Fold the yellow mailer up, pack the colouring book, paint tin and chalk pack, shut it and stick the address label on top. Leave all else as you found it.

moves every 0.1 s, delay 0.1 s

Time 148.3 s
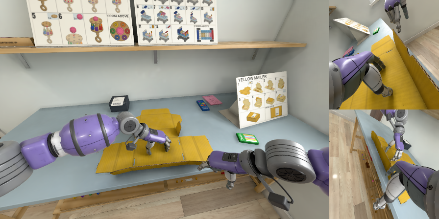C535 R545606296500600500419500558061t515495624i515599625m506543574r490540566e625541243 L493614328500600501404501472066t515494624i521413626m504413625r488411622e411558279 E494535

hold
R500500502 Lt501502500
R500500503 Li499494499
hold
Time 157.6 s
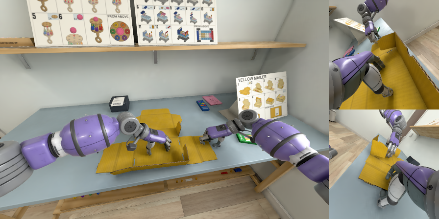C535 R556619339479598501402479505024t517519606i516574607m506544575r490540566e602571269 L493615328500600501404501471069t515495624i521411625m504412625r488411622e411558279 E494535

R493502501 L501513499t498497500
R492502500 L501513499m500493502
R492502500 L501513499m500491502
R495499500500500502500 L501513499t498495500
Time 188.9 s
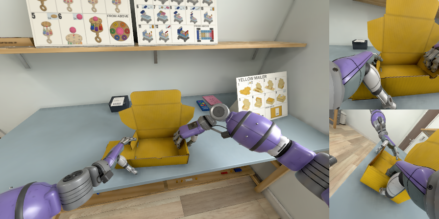C535 R522609331486599499401486494017t515535623i521567625m504568625r487568621e596568277 L468611320561572533524524406096t515523617i524383617m503376616r488387618e386570235 E494535

hold
Rt504530485i499478492m501490496r500496499
hold
hold
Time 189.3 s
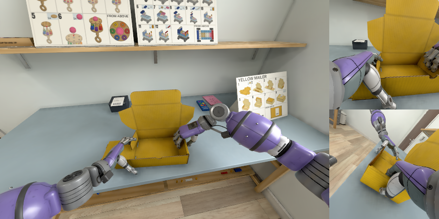C535 R522609331486599499401486494016t515535623i520566625m504567625r487567621e596568277 L468611320561572533524524406096t515523617i524383617m503376616r488387618e386570235 E494535

R500499500
hold
R499499500
Rm500495498
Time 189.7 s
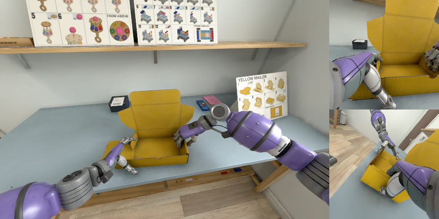C535 R523609331486599499401486494011t515537622i520563624m504564624r487565620e597568277 L468611320561572533524524406096t515523617i524383617m503377616r488387618e386570235 E494535

R499499501t504529486i500482493m500494498r500499500
hold
hold
hold
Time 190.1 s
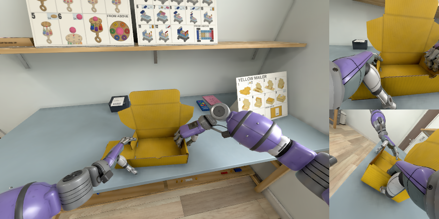C535 R523609331486599499401486495008t515539622i520562624m504563623r487564621e597568277 L468611320560572533524524406096t515523617i524383617m502376616r488387618e386570235 E494535

R498498500
Ri500482493m500494498r500498500
R499497500t504526487i500482494m500494499r501497500
R499497500
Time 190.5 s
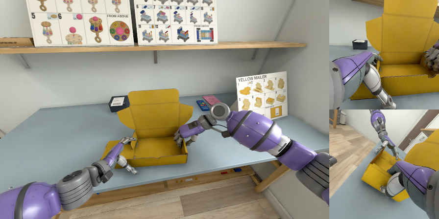C535 R523608331486599499401486495004t516541621i521560624m504561623r487563620e597568277 L468610320560572534524524406096t515523617i524383617m502376616r488387618e386570235 E494535

Ri499482493m500493498r500497500
Rt504526487i499480492m500492497r500497499
Rr500497499
Ri499481492r500497499
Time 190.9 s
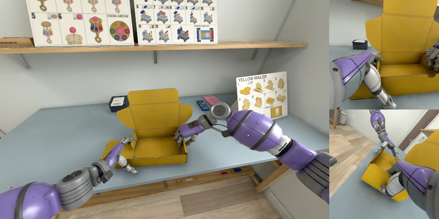C535 R522608331486599499401486494003t516541622i522559625m504560624r488561621e597568277 L468610320560572534524524406096t515523617i524383617m502377616r488387618e386570235 E494535

hold
R500504500 L500502499t500502499i497498499m502504501r500497498
R500508500 Lt499503498i497497498m502503501r500494496
R500509500 L499501499t500509493i497491493m502497495r500490493
R500509500 L498499499t499505496i497496497m502502500r500494495
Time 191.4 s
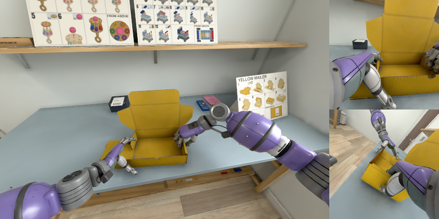C535 R523609331486599499401486494003t516541622i522559625m504560624r488561621e596568277 L468611320560572533524523406096t515525616i524382617m502376615r488384616e386569235 E494535

R500506501 L498499499t500507493i496491493m503498497r500492493
L498497499t500506492i496490491m503497495r500491493
L493490498t501507492i496489490m504497495
L488481497t500504494i496492492m504500497
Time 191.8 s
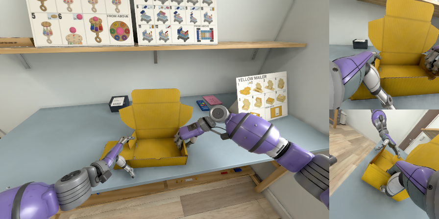C535 R522611331485599499401485494003t516541622i522559625m504560624r488561621e596569277 L467610320561573532524522405096t515535607i523373610m502369609r487373607e385568235 E494535

L487474496t501503496m505502500r500499499
R501503500500500499500 L490470497500501501500m505504501
Rt503527486m501492496 L497469498500502504500t502503497i496494495m505505503
L503470498500502507500i495493495m505506504e495482508
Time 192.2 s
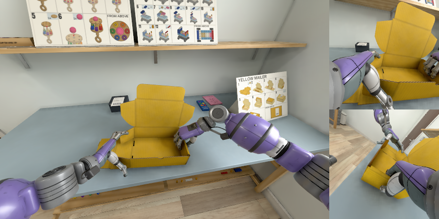C535 R522611331485599499401485494004t515541622i522558624m504560624r487562621e596569277 L463600318561573531522522405096t514537605i523371607m503365604r487369605e381560233 E494535

Re502497501 L510476497500504510500t502502498i494493495m505507505
Rt504529485i498484493 L516481497500506513500m505508505
L521486497499507515500t501501499m505509505
L523489496499507516500i494493494m505510505
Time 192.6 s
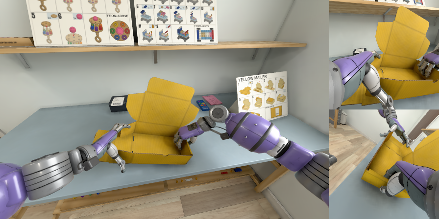C535 R522611331486599500401486494004t515539623i522557624m505559623r488561621e596568277 L466590316551582527512524404096t515537605i522371607m503366605r487369605e381555239 E494535

Rt505531484i498485494m500494498 L524490495499508516500
L524490495499509516500t500501500m507511506
L524490495499509516500t499499501
L522491496499508516500i497499499m507508504e522493538
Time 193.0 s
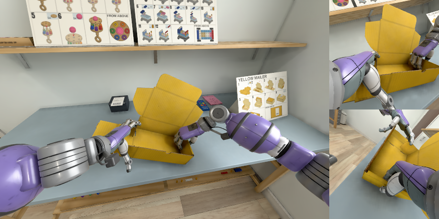C535 R523611331485599500401485494004t515539623i520557624m504559623r488560620e597568277 L475586314533592521496523403096t516537605i520367604m503370608r487369605e387556253 E494535

Rt504527485i500481492m500492496 L514495498499505510500i502504504m499497499
Li502505504m498494497
Lm497494497
Li501502502
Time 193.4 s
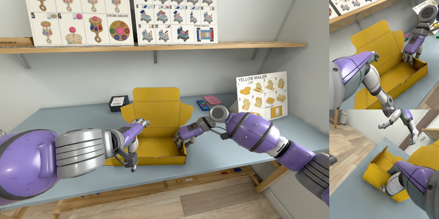C535 R522611331486599499401486494003t516542622i520560625m504561624r487561621e596568277 L480584313520596518485521403096t515537606i520368605m506373610r487369605e394554264 E494535

hold
Rt504525487i500479491m501491496 L500500500m500499500
Lt500498503i499503503m500507503r500502501
Lt503491509i497510509m500534507r499519507
Lt500484514i495517513m501570491r500565504
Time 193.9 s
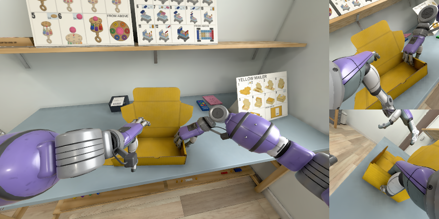C535 R522611331486599499401486494003t515542622i517560625m504561624r487561621e596568277 L480583313520596518485521403096t515536606i521371608m504372609r487370605e394554264 E494535

Lt500481512i496517511m502572467r502580476
Lt502485508i498515508m502545461r503561453
Lt500491504i499508504r503525461
Lt499496502
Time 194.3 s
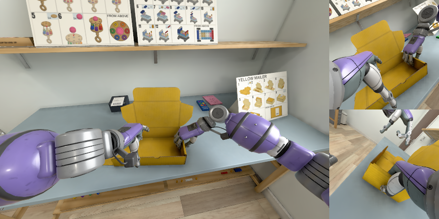C535 R522611331486599499401486494003t515542622i517560625m504561624r487561621e596568277 L480583313520596518486521403080t516516621i516390622m506453583r489454584e394554263 E494535

Lr500501495
L501500500t499497501i499502501r500500498
L505502500501503501500t500494502i500504502m500500499
L509503499501506502500t500497501i500502501
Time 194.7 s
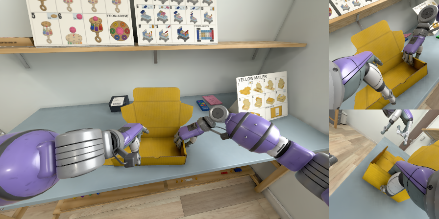C535 R522611331486599499401486494003t515542622i517560625m504561624r487561621e596568277 L481583313520596518486521403071t515512623i515395624m506456575r490460566e394554264 E494535

L510504499501507502500t500495501i500504501
L510504499502508502500t500488503i500511503m500500497r500500498
L511504499502508502500t500498500i500502500m500501500r500500501
Rt503525487m500490495 L511504499502507503500t500493501i500508501m500501500r500500499
